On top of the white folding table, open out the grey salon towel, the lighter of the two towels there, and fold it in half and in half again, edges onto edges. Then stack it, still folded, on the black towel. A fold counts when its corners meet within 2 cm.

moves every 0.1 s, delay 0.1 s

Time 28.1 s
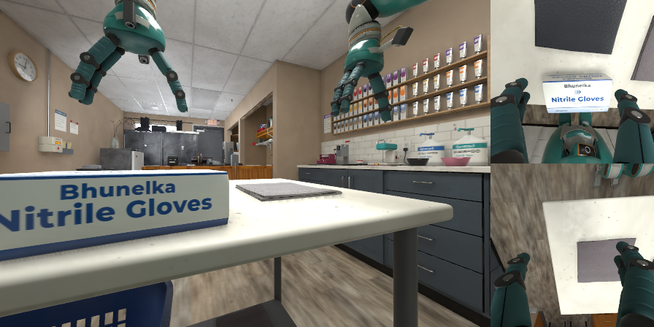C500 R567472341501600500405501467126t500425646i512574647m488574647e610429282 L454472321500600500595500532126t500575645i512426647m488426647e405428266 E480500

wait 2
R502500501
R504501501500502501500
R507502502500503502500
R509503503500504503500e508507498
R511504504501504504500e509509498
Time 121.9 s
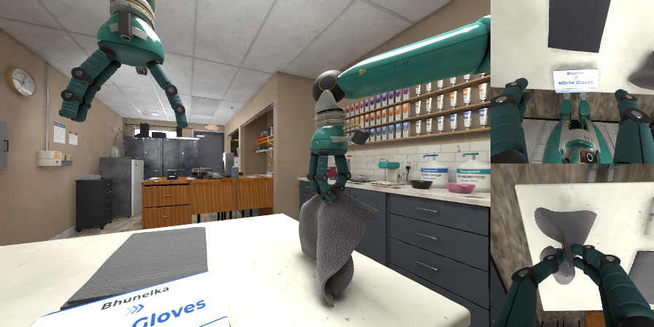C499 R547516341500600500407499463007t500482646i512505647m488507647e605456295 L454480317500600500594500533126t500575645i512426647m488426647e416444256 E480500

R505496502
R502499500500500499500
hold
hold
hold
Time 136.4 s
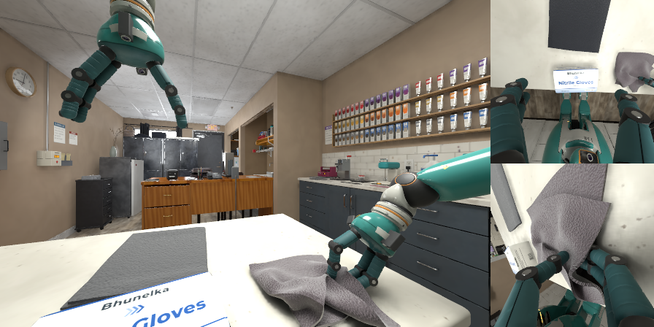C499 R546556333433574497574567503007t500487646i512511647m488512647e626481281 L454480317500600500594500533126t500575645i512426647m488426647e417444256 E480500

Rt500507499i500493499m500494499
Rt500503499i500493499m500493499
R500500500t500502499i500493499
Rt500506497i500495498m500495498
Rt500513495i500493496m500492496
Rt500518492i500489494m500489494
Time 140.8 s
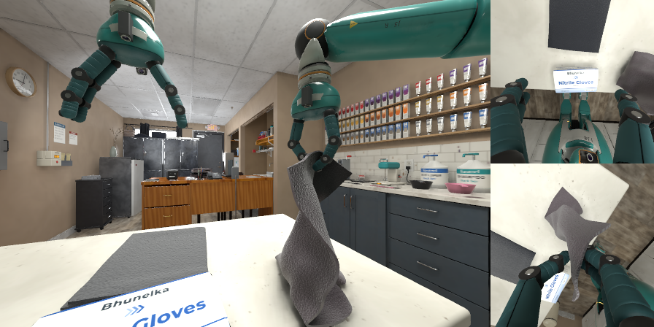C499 R533497330500600501574501433001t500490646i512505647m488510647e599454299 L454480317500600500594500533126t500575645i512426647m488426647e417444256 E480500

R498459496500513500500
R500459495501513500500e493478494
R504460492502512501500e500475488
R507460490504512502500e506478485
R510461488506513503500e509479483
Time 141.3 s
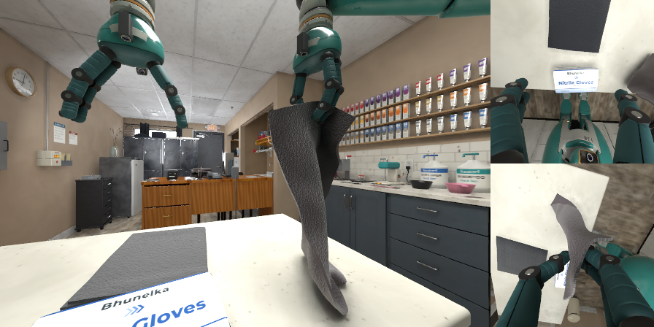C499 R533475327499600502557502418001t500490646i512505647m488510648e596443296 L454480317499600500594500533126t500575645i512426647m488426647e417444256 E480500

R510462487506513503500e510480482
R509468488505511503500e508485486
R507475491504508502500e506488489
R506481494503506501500e504490491
R504487496502504501500e503491493
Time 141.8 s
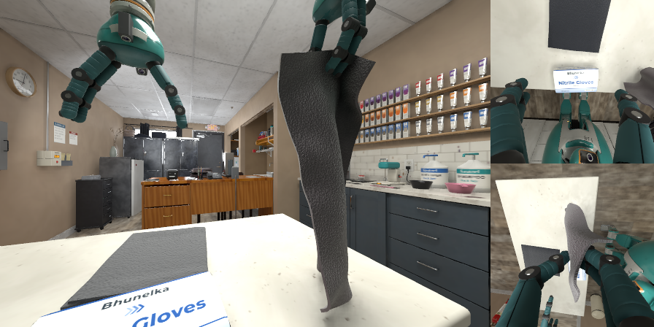C499 R538456322495599512538513408001t500490646i512505647m488509647e600434288 L454480317500600500594500533126t500575645i512426647m488426647e417444256 E480500

R502495498
hold
hold
R500499500
hold
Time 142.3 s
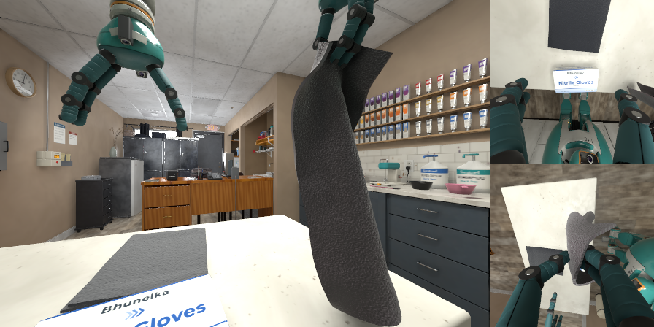C500 R538454319495599514534515407000t500490646i512505647m488509647e600433284 L454481316500600500594500533126t500575645i512426647m488426647e416445254 E480500

hold
hold
hold
hold
hold
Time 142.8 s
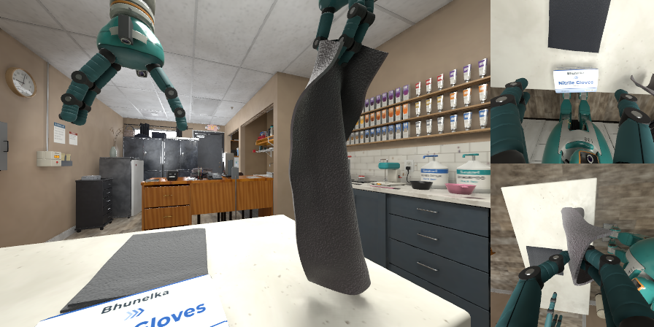C500 R538454319495599514534515407001t500490646i512505647m488509647e600432284 L454481316500600500594500533126t500575645i512426647m488426647e416445254 E480500

hold
hold
hold
hold
hold
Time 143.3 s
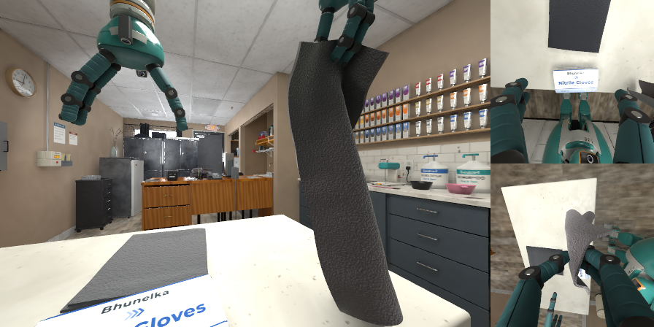C500 R538454319495599514534515407000t500490646i512505647m488509647e600432284 L454481315500600500594500533126t500575645i512426647m488426647e416445254 E480500

hold
hold
hold
hold
hold
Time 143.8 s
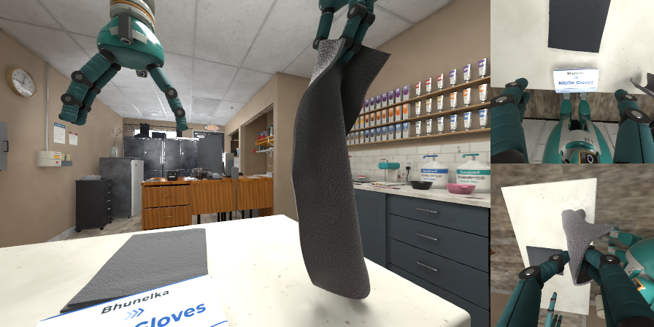C500 R538454319495599514534515407000t500490646i512505647m488509647e600432284 L454481315500600500594500533126t500575645i512426647m488426647e416445254 E480500

hold
hold
hold
hold
hold
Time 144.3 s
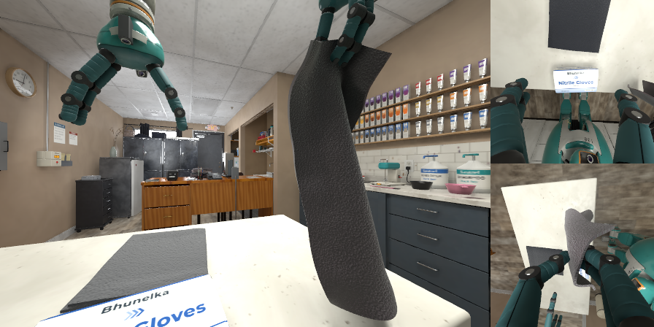C500 R538454319495599514534515407000t500490646i512505647m488509647e600432284 L454481315500600500594500533126t500575645i512426647m488426647e416445254 E480500

hold
hold
hold
hold
hold
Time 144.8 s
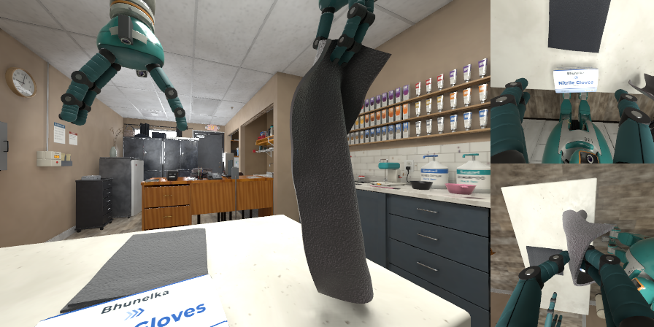C500 R538454319495599514534515407000t500490646i512505647m488509647e600432284 L454481315500600500594500533126t500575645i512426647m488426647e416445254 E480500

hold
hold
hold
hold
hold
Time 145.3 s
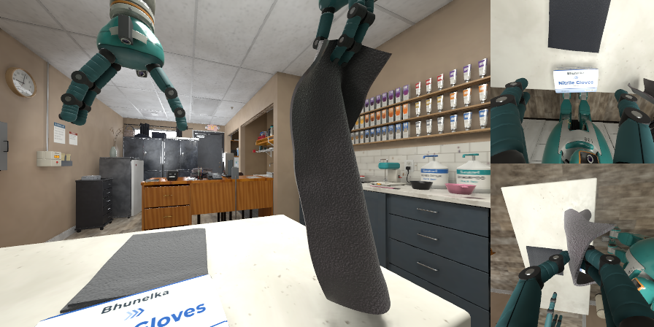C500 R538454319495599514534515407000t500490646i512505647m488509647e600432284 L454481315500600500594500533126t500575645i512426647m488426647e416445254 E480500

hold
hold
hold
hold
hold
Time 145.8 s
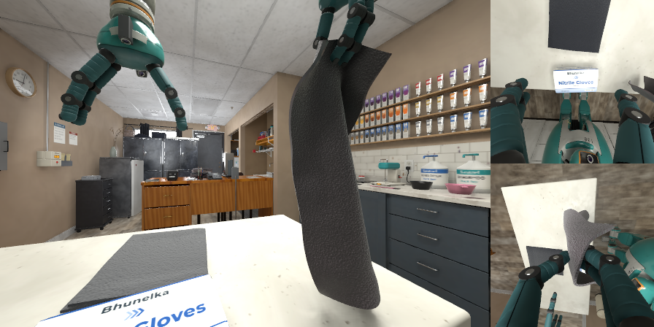C500 R538454319495599514534515407000t500490646i512505647m488509647e600432284 L454481315500600500594500533126t500575645i512426647m488426647e416445254 E480500

hold
hold
hold
hold
hold
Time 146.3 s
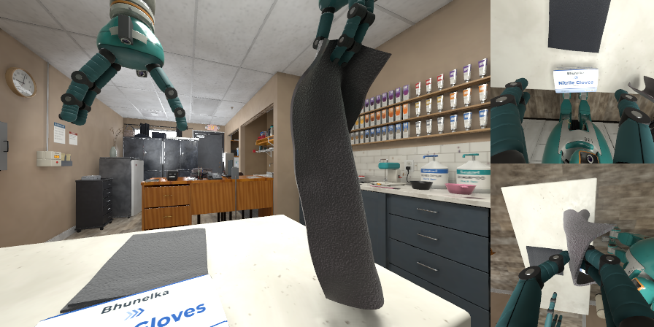C500 R538454319495599514534515407001t500490646i512505647m488509647e600432284 L454481315500600500594500533126t500575645i512426647m488426647e416445254 E480500

hold
hold
hold
hold
hold
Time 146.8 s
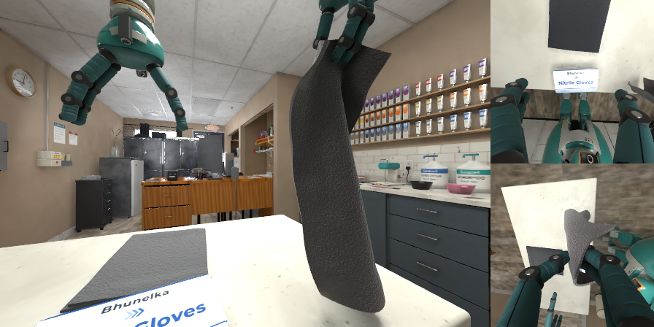C500 R538454319495599514534515407000t500490646i512505647m488509647e600432284 L454481315500600500594500533126t500575645i512426647m488426647e416445254 E480500

hold
hold
hold
hold
hold
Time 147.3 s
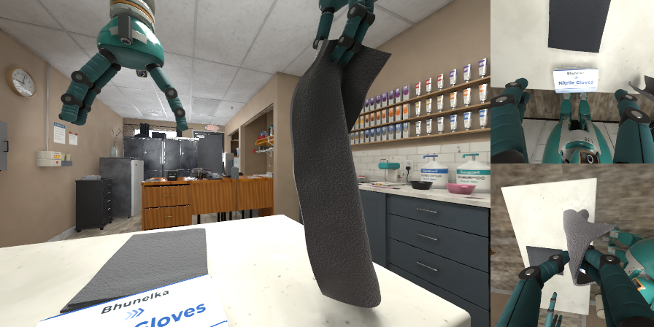C500 R538454319495599514534515407000t500490646i512505647m488509647e600432284 L454481315500600500594500533126t500575645i512426647m488426647e416445254 E480500

hold
hold
hold
hold
hold
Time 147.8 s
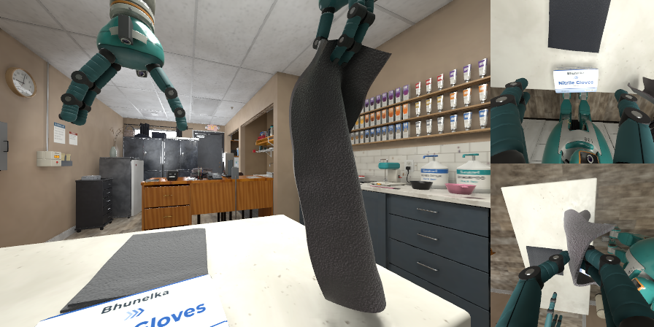C500 R538454319495599514534515407000t500490646i512505647m488509647e600432284 L454481315500600500594500533126t500575645i512426647m488426647e416445254 E480500

hold
hold
hold
hold
hold
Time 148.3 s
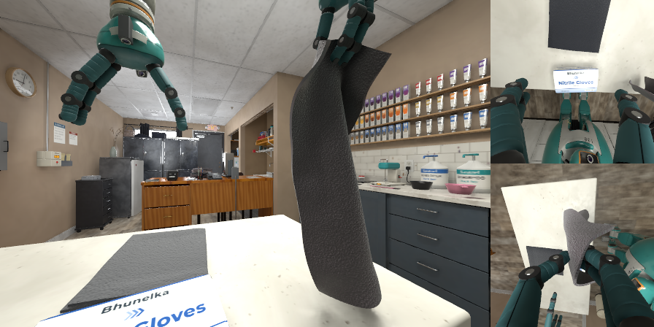C500 R538454319495599514534515407000t500490646i512505647m488509647e600432284 L454481315500600500594500533126t500575645i512426647m488426647e416445254 E480500

hold
hold
hold
hold
hold
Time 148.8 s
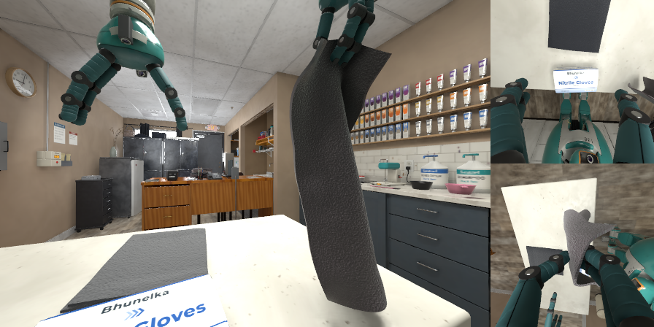C500 R538454319495599514534515407000t500490646i512505647m488509647e600432284 L454481315500600500594500533126t500575645i512426647m488426647e416445254 E480500

hold
hold
hold
hold
hold
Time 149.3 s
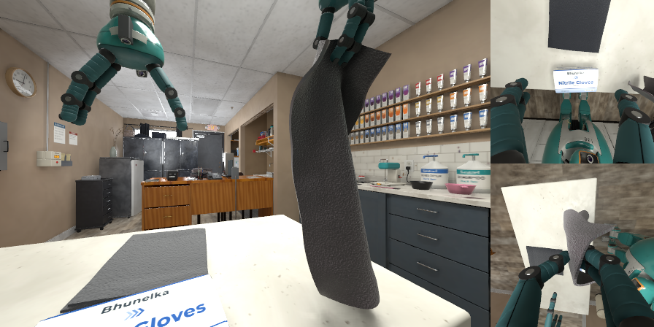C500 R538454319495599514534515407000t500490646i512505647m488509647e600432284 L454481315500600500594500533126t500575645i512426647m488426647e416445254 E480500

hold
hold
hold
hold
hold
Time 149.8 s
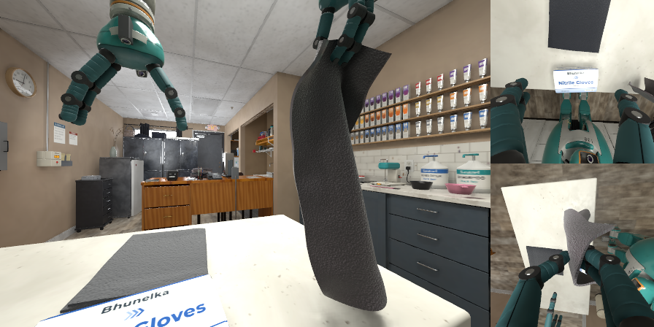C500 R538454319495599514534515407000t500490646i512505647m488509647e600432284 L454481315500600500594500533126t500575645i512426647m488426647e416445254 E480500

hold
hold
hold
hold
hold
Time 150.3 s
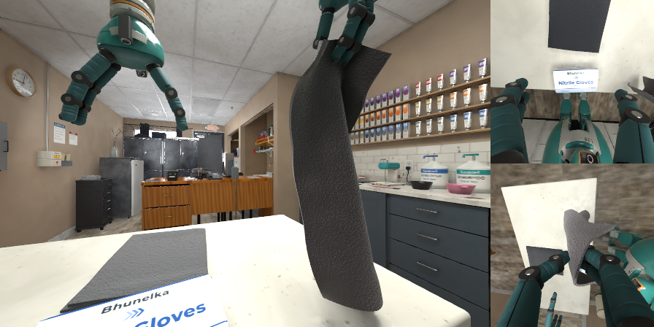C500 R538454319495599514534515407000t500490646i512505647m488509647e600432284 L454481315500600500594500533126t500575645i512426647m488426647e416445254 E480500

hold
hold
hold
R500500498
R504501490501501500500
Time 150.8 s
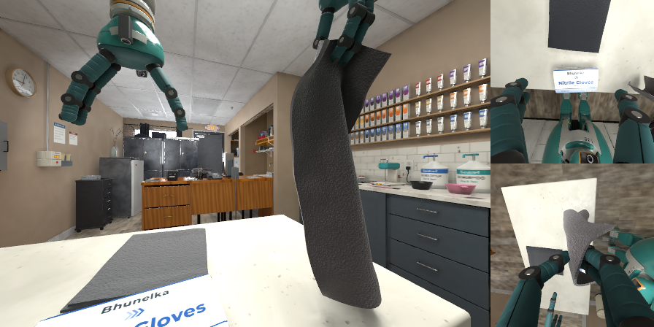C500 R538454319495599514534515407000t500490646i512505647m488509647e600432284 L454481315500600500594500533126t500575645i512426647m488426647e416445254 E480500

R509502479
R513503469502500501500
R515503462502500501500
R516504460
R516505461501500500500
